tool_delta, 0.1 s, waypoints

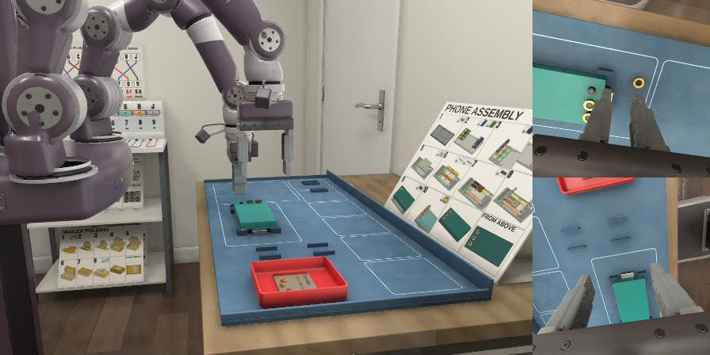R -2 162 779, 1 100 0, -99 1 -17, 70. L -67 261 1026, 0 100 0, -17 0 99, 25. Base. Camera 324, 0 22 97, 100 1 0

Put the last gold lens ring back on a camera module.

R500500501500500499500 L509517505500500500500 B500500500
